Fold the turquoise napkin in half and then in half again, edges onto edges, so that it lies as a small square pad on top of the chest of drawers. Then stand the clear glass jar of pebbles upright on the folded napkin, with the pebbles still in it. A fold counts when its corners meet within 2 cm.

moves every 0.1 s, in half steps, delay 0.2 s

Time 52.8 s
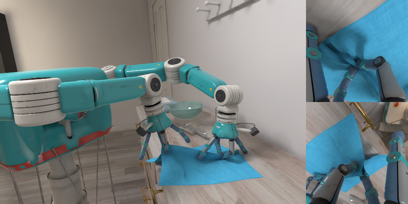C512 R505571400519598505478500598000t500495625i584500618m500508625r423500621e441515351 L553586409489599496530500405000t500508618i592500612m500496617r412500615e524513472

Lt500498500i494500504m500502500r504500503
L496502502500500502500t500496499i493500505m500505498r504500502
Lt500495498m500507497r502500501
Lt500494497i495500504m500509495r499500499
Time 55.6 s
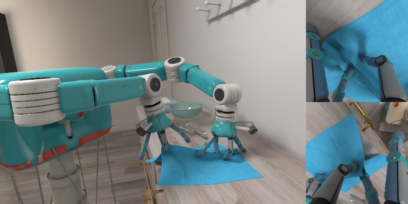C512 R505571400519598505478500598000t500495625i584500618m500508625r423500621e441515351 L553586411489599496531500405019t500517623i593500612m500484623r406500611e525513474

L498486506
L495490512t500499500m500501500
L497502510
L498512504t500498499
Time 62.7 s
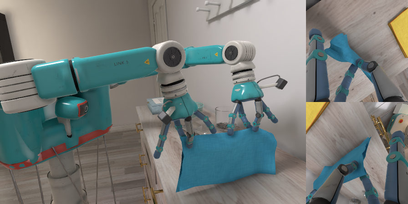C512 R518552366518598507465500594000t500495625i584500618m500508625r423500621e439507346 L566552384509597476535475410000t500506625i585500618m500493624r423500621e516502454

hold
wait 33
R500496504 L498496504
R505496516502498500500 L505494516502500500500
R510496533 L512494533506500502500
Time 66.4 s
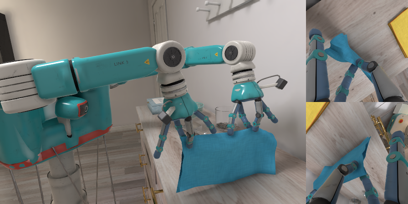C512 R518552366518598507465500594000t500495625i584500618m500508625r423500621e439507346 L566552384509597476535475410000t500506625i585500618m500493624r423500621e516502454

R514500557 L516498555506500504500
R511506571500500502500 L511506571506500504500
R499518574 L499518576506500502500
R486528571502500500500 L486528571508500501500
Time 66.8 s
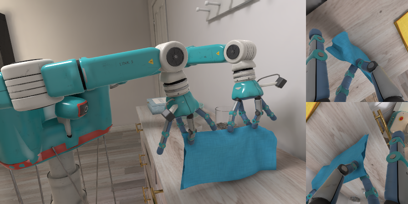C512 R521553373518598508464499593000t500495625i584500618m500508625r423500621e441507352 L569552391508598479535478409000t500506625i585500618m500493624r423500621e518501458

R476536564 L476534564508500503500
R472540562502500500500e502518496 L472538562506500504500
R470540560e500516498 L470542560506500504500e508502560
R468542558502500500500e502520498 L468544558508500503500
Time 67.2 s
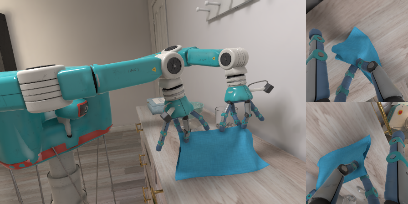C512 R519559388517598509464498593000t500495625i584500618m500508625r423500621e443510357 L567558407506599485535484408000t500506625i585500618m500493624r423500621e523500475

R467544554 L467540552506500502500m500514492
R467548554502500502500 L467548556508500503500m500513493
R469548556502500502500 L471546556506500504500
R469548554 L469548554506500504500
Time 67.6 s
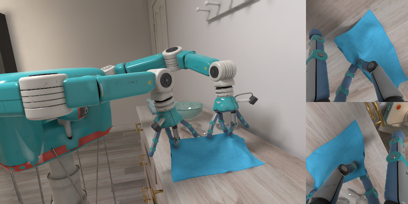C512 R512569401517598510464497593000t500495625i584500618m500508625r423500621e443515357 L560568419504599490536489407000t500506625i585500618m500493624r423500621e525501488

R473542546502500502500 L473542546508500501500
R478536539 L476536540508500503500
R484528529502500500500 L484528529506500504500
R487518523 L487518521506500504500
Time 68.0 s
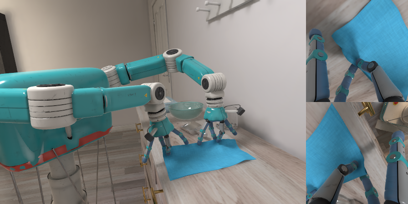C512 R506580412516598511464495593000t500495625i584500618m500508625r423500621e444521360 L554579431502600495536495407000t500506625i585500618m500493624r423500621e525503497

L493506510
R496500502
R498498500
hold
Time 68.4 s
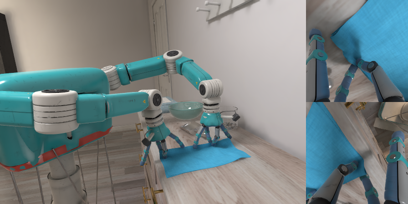C512 R504585417516598512464494593000t500495625i584500618m500508625r423500621e444524361 L551584436500600500536500407000t500506625i585500618m500493625r423500621e525504498

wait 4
L498496500
hold
hold
hold
R496498506t500511494i502500499m500486492r499500500 L496496504t500490495
R495498510t500503496i504500497m500493495r494500497 L495496510t500497497i504500497m500505496r494500497
R495496512t500491498i505500496m500506497r487500492 L495498512t500509498i509500493m500493498r487500493
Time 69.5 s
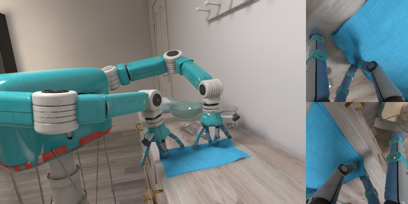C512 R503585417516598512464494593000t500495625i584500618m500508625r423500621e444524361 L551584435500600500536500407000t500506625i585500618m500493625r423500621e525504498

R495496512t500483498i510500492m500514498r484500489 L495498512t500516499i508500494m500485499r484500490e498490506
R495498510t500483499i509500492m500516499r487500491 L495498512t500516499m500484500r488500491e498490506
R495494510500502500500t500490500m500512501 L495494510500502498500t500509500r494500495e499494508
R497476508502512502500r497500497 L497484508498512496500i503500497r497500497
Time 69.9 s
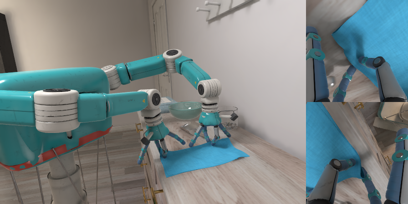C512 R503584419516598512464494593018t500483623i592500612m500514622r409500613e444523363 L550584438500600500536500407018t500517623i591500613m500485623r409500613e525503500

R498450502502522504500r499500499 L498466504496524494500i503500497r497500497
R493424490500528504500i501500500r499500499 L498448498494530494500i503500497
R487408479502530502500t500496500i500500501m500504500r498500498 L498434496494530494500t500504500i504500496m500496500
R479412457502530502500t500488500i500500501m500512500e489448453 L495430486494528494500t500513500m500488500
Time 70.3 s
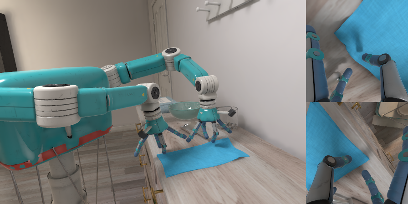C512 R502578420515598511475493597033t500477623i596500608m500523623r406500610e444521363 L550579439503600497524497403032t500523623i592500612m500477623r407500611e524501503

R472422438502528504500t500485500m500516500e482450439 L492434476492528495500t500516500m500484500
R467434426502528504500r497500497 L492440464492530495500
R465442418502530504500i501500499m500507500 L493446456494530492500m500493500
R462448414502528504500 L491456446494528492500
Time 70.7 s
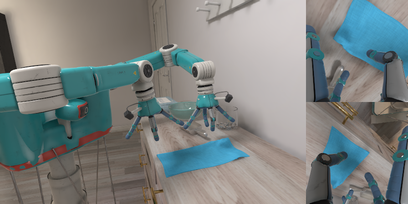C512 R497560409516598509498491600057t500464623i595500609m500535623r406500611e442510354 L549565435506599490502490400057t500536623i592500612m500465623r407500612e522496507

R464450414502528504500r498500498 L488462443494528494500
R467454426500530504500 L489466449494530494500
R472462438500528504500 L491472458492530493500
R477468453502528504500 L494478468492528493500e499492490
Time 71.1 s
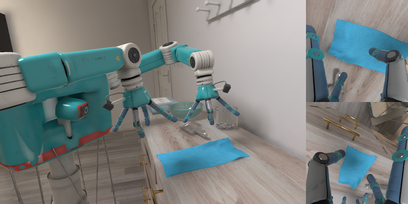C512 R490549391515599507520490597064t500461623i595500610m500539623r406500611e433504337 L547556423508598484479486403065t500539623i592500612m500461623r407500612e522494502

R482476465502528504500 L494482476494526494500
R491486481500516502500 L497488486496516496500
hold
R500496502
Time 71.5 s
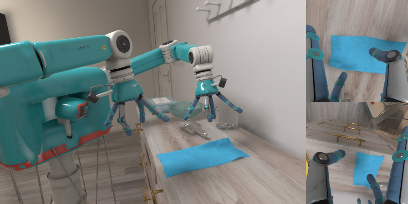C512 R485543381514599506540489591064t500461623i595500610m500539623r406500611e427500329 L546552416509597477459483410065t500539623i592500612m500461623r407500612e522492498

R498496500500500500500r498500498
L496498500t500504500m500495500
R494500498 L494504502500490502500t500512500m500487500
R488502495r498500498 L490512503500476504500t500520500m500480500
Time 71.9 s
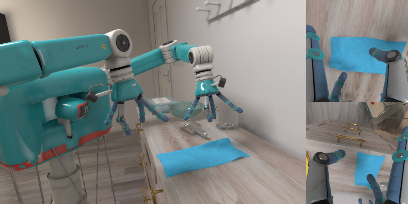C512 R485543381514599505540489591064t500461623i595500610m500539623r407500611e427500329 L546552416509597477459483411065t500540623i592500612m500461623r407500612e522492498

R479502487 L486518501500464504500t500524500m500475500
R475502484 L482524501500452506500t500519500m500479500
R473504482r498500498 L480528501501440508500t500511499
R473506482 L480528501501432508500t500505499
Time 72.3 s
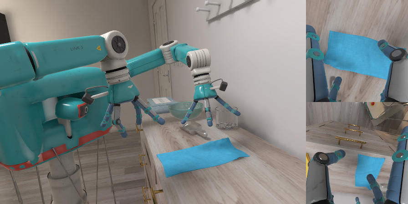C512 R482544379514599505540489591064t500461623i595500610m500539623r408500612e425501327 L544556416511597479479482404112t500563624i592500612m500437624r407500612e523493498

R475504482r498500498e479498479 L480528501501428508500e501498480
R475504484 L482526501501426510500t500501500e501498478
R473504484 L482528501501424510500e501500478
R473504482 L482528501501424508500
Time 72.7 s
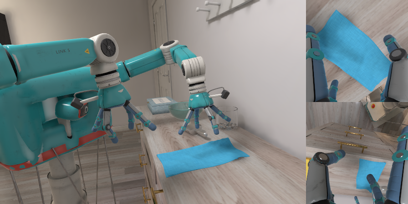C512 R477545374514599505540489591064t500461623i595500610m500539623r409500613e420501321 L540563416513598486530483406126t500571623i592500612m500429624r407500612e523493495

R473504482 L484528501501426508500
R473506484 L484530503501426510500
R473504484 L486532501499424510500
R473504484 L488530501499424510500
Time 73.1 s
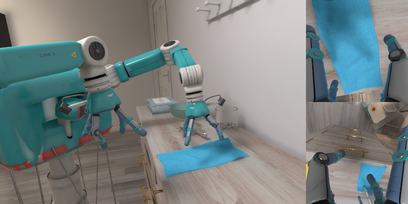C512 R471547370514599505540489591064t500461623i595500610m500539623r410500614e415502317 L537570417511599494577487438126t500571623i592500612m500429624r407500612e523494490

R475504482 L490530501501426510500
R475506482 L492530503501430508500e501508482
R475506484 L494530502501438508500
R477504485 L496526500501446508500
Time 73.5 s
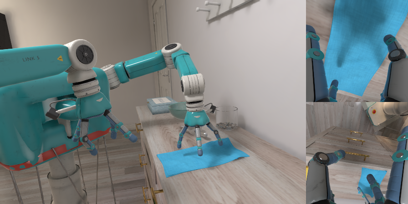C512 R465549366514599505540489591064t500461623i595500610m500539623r410500614e409503313 L535577417505600499599494489126t500571623i592500612m500429624r407500612e524497486

R481502489 L498520500500460506500
R483500491 L498514502500472502500
R488500493 L498510502500484500500
R492500497 L498506502
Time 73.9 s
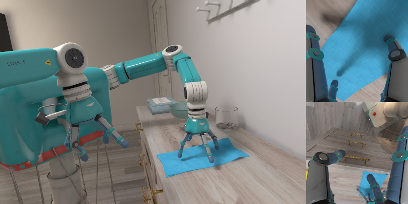C512 R461550363514599505540489591064t500461623i595500610m500539623r410500614e405504310 L534583417500600500597500525126t500571623i592500612m500429624r407500612e524500483

R494498498
hold
hold
hold
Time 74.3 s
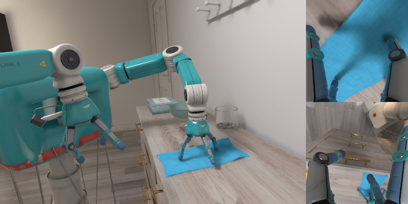C512 R460550362514599505540489591064t500461623i595500610m500539623r410500614e402505308 L534584417500600500595500530126t500571623i592500612m500429624r407500612e524501483

hold
L498500500
L498502500
L498502500
L498502502
L498504502
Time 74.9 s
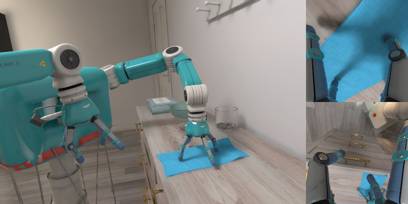C512 R460550362514599505540490591064t500461623i595500610m500539623r410500614e402505308 L534585417500600500595500530126t500571623i592500612m500429624r407500612e525501482

hold
L500500500m500501500
hold
L498500500500500500500
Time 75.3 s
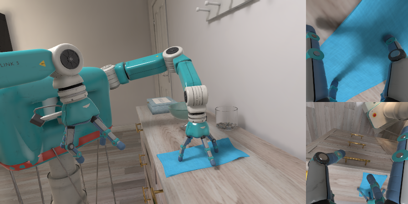C512 R459550362514599505540490591064t500461623i595500610m500539623r410500614e402504308 L534586417500600500595500530126t500571623i592500612m500428623r407500612e525501482

Lm500502500
Lt500499500
hold
L498500502
L498502502m500502501
Lt500499501i502500498
hold
Lt500498501
Li502500498
Lm500503501
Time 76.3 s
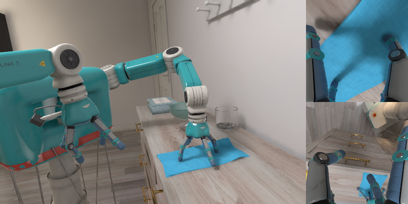C512 R459550362514599505540490591064t500461623i595500610m500539623r410500614e402505308 L534586417500600500595500530126t500571623i591500613m500429623r407500612e525502482

hold
L500502500500508500500i504500497
L502502498500522500500
L506502496500532500500
L508502494500536500500i503500497m500503502
L509502491502536500500i503500497
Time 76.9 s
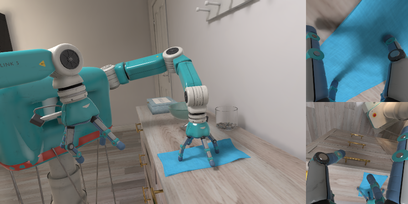C512 R459550362514599505540490591064t500461623i595500610m500539623r410500614e402505308 L534586417500600500597500523126t500571623i592500612m500429623r407500612e525502482

L509502491502536500500i503500497
L509502491500536500500
L511502491500536500500
L511502491500536500500m500505501
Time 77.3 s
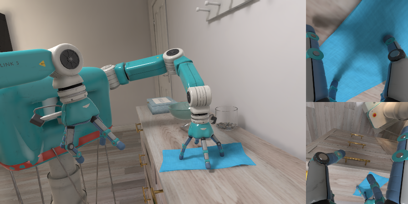C512 R459550362514599505540490591064t500461623i595500610m500539623r410500614e402505308 L536586414500600500600500496126t500570623i593500611m500428623r407500612e525504480

L509502489500536500500
L509502491500536500500
L508502496500536500500
L504502498500528500500t500499500
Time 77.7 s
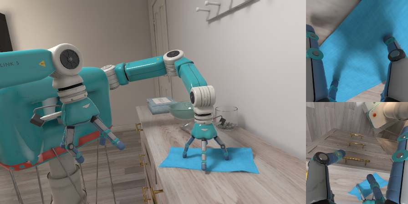C512 R459550362514599505540490591064t500461623i595500610m500539623r410500614e402505308 L539586412500600500595500470126t500570623i593500611m500430623r407500612e525505478

L500502498500514500500
Lm500502501
Lm500502501
hold
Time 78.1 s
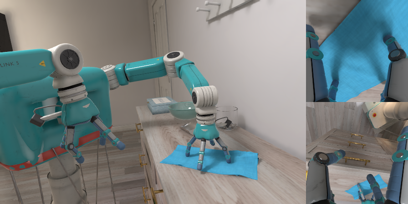C512 R459550362514599505540490591064t500461623i595500610m500539623r410500614e402505308 L540586411500600500588500453126t500570623i593500611m500430623r407500612e525507477

L498502502500510500500m500502501
L498502500500524500500
L500502500500534500500m500501501
L500502498500538500500
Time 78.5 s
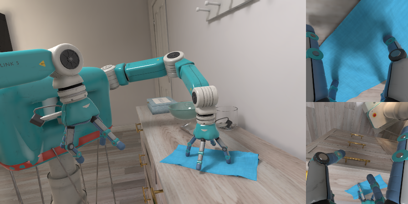C512 R459550362514599505540490591064t500461623i595500610m500539623r410500614e402505308 L540586411500600500585500448126t500570623i593500611m500430623r407500611e525507477

L500502496500538500500
L500502496500538500500
L500502496500538500500t500500501m500503501
L500502496500538500500
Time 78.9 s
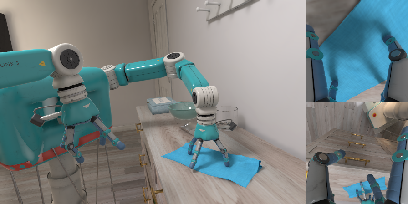C512 R459550362514599505540490591064t500461623i595500610m500539623r410500614e402505308 L540586410500600500568500427126t500570623i593500611m500428623r407500611e525508477

L498502496502538500500
L498502494502540500500t500499500
L498502494500540500500t500498500
L498502496500538502500
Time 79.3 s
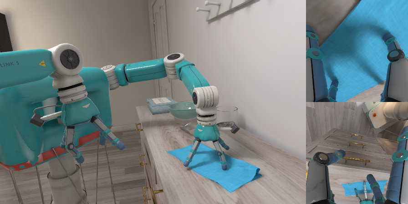C512 R459550362514599505540490591064t500461623i595500610m500539623r410500614e402505308 L540586408501600500545500411126t500572623i593500611m500430624r407500611e525509476

L500502496500538502500
L500502496500538500500m500502500
L498502496502538500500
L498502494502540500500
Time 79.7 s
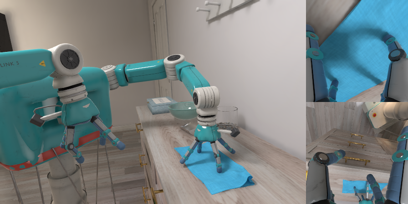C512 R459550362514599505540490591064t500461623i595500610m500539623r410500614e402505308 L540586407500600499519499402126t500571623i593500611m500429623r407500611e525510475

L498502494500538500500
L498502496500538502500
L498502496502540502500
L500502496502538500500t500498501
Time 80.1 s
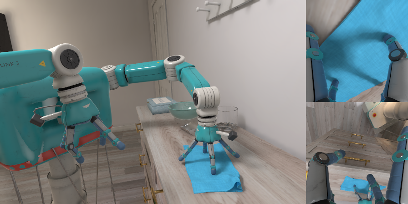C512 R459550362514599505540490591064t500461623i595500610m500539623r410500614e402505308 L540586406500600499491499400126t500571623i594500611m500430623r407500611e524511474

L500502496500538500500m500501501
L498502496500538500500m500500501
L498502496502538500500
L498504498502538500500
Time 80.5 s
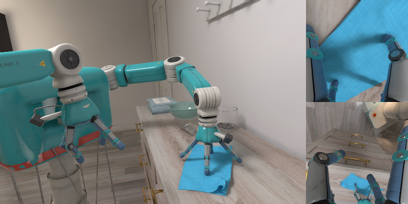C512 R459550362514599505540490591064t500461623i595500610m500539623r410500614e402505308 L540586404500600499463499407126t500571623i594500611m500429623r407500611e524512473

L498504500502530500500
L498504502502516500500m500502500
hold
hold
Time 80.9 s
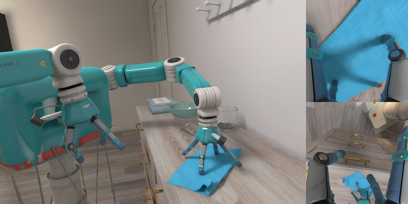C512 R459550362514599505540490591064t500461623i595500610m500539623r410500614e402505308 L540586403500600499443500418126t500571623i594500611m500429623r407500611e524512472

hold
E492508
E472528
E450550
E440560
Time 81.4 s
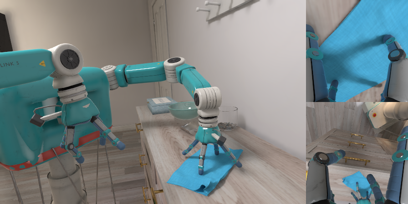C512 R459550362514599505540490591064t500461623i595500610m500539623r410500614e402505308 L540586403500600499442499419126t500571623i594500611m500429623r407500611e524513472

Lm500502501 E452548
hold
hold
hold
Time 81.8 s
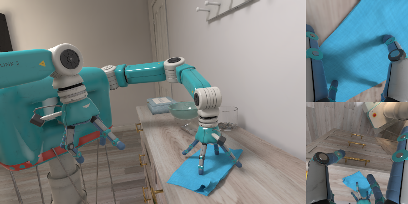C512 R459550362514599505540490591064t500461623i595500610m500539623r410500614e402505308 L540586403500600499442499419126t500571623i594500611m500429623r407500611e524513472

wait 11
Lt500499500m500502501
hold
hold
L496502501
L492502501
L485502499
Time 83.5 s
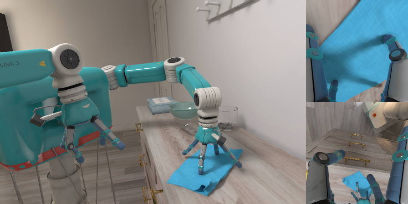C512 R459550362514599505540490591064t500461623i595500610m500539623r410500614e402505308 L540586403500600500442500419126t500571623i594500611m500429623r407500611e524512472

L474502498
L463502496t500499501
L458502495
L458502493
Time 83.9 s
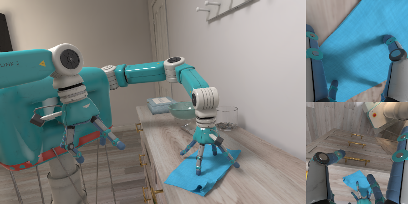C512 R459550362514599505540490591064t500461623i595500610m500539623r410500614e402505308 L537586403500600500442500419126t500571623i594500611m500429623r407500611e524512472

L458502495i503500497
L456502496
L456502496
L456502496
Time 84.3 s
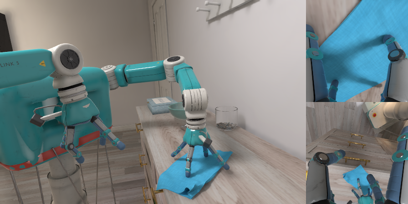C512 R459550362514599505540490591064t500461623i595500610m500539623r410500614e402505308 L529586401500600500442500419126t500571623i594500611m500429623r407500611e524511471

L458502495
L458502493
L460502494
L467502496
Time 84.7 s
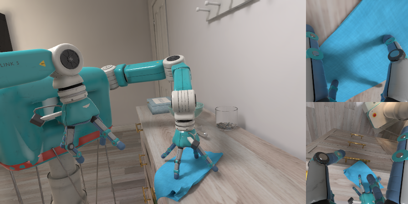C512 R459550362514599505540490591064t500461623i595500610m500539623r410500614e402505308 L520586400500600500442500419126t500571623i594500611m500429623r407500611e523510470

L478502499
hold
hold
hold
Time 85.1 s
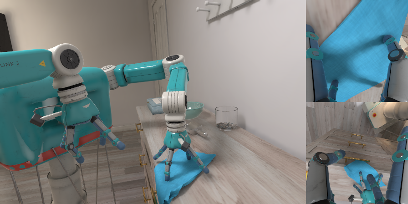C512 R459550362514599505540490591064t500461623i595500610m500539623r410500614e402505308 L513586399500600500442500419126t500571623i594500611m500429623r407500611e523510468

hold
Lm500501500
hold
hold
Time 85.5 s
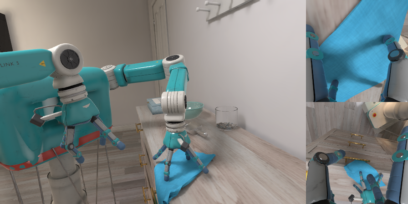C512 R459550362514599505540490591064t500461623i595500610m500539623r410500614e402505308 L513586399500600500442500419126t500571623i594500611m500429623r407500611e523510468

Lt500499500
Lt500500501
Lt500501500r497500497
L503502503t500499500
L510502505t500499500
L521502506t500499500
L532502508
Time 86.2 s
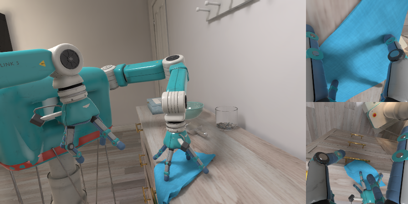C512 R459550362514599505540490591064t500461623i595500610m500539623r410500614e402505308 L514586399500600500442500419126t500572623i594500611m500430623r407500611e523510468

L537502511
L539502510t500498501
L537502511t500497501
L537502511
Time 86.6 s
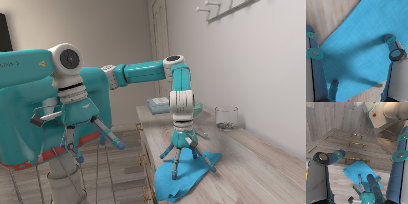C512 R459550362514599505540490591064t500461623i595500610m500539623r410500614e402505308 L520586400500600500442500419126t500573622i594500611m500430623r407500611e523511469

L539502510m500500501
L539502510t500497501m500499500
L537502511
L537502511t500497501m500501500
